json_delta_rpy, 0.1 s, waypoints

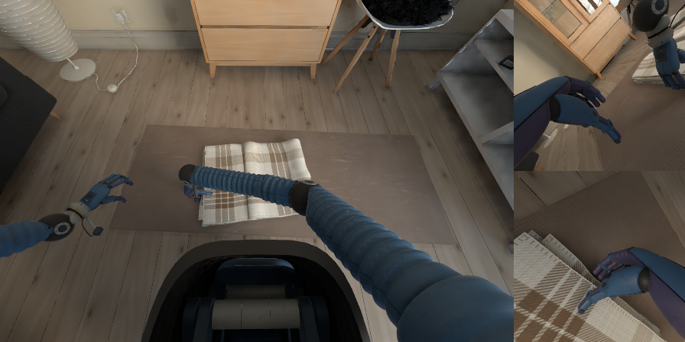R 565 275 53, 3 -43 -90, -4 90 -43, 61, tips 15 3 143, 23 79 142, 6 79 142, -10 80 137. L 520 560 233, 39 -14 -91, -85 31 -42, 65, tips 15 -2 143, 23 -82 142, 6 -82 142, -11 -83 137. Camera 277 5 980, 42 -1 -91, -1 -100 1

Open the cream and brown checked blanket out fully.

{"right": {"position": {"x": 0.9, "y": -6.9, "z": 0.1}, "grip": 0.43, "thumb": {"thumb_x": 0.1, "thumb_y": 5.7, "thumb_z": 0.5}, "index": {"index_x": 0.0, "index_y": -6.4, "index_z": 0.0}, "middle": {"middle_x": 0.0, "middle_y": -6.6, "middle_z": 0.0}, "ring": {"ring_x": 0.0, "ring_y": -6.5, "ring_z": 0.0}}, "left": {"position": {"x": -0.1, "y": -0.5, "z": 0.2}, "thumb": {"thumb_x": 0.1, "thumb_y": 0.9, "thumb_z": -0.4}, "index": {"index_x": -0.8, "index_y": -0.6, "index_z": -0.6}, "middle": {"middle_x": 0.5, "middle_y": -0.5, "middle_z": 0.0}, "ring": {"ring_x": 0.1, "ring_y": -0.3, "ring_z": -0.2}}}
